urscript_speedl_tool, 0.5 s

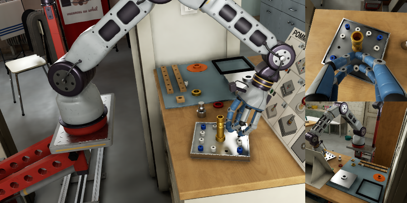R 197 553 777, -47 88 -9, -17 1 99, 0, tips 18 -8 146, 18 5 146, -18 14 146, -18 -14 147. Base. Camera 600, -5 48 87, 99 11 0

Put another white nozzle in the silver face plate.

speedl(in_tool([-0.007, 0.000, 0.015, 0.00, 0.00, 0.00]), a=5)
rq_move(255)
set_thumb([0.000, 0.000, 0.000])
set_index([0.000, 0.000, 0.000])
set_middle([0.000, 0.000, 0.000])
set_ring([0.000, 0.000, 0.000])
set_base([0.000, 0.000, 0.000])
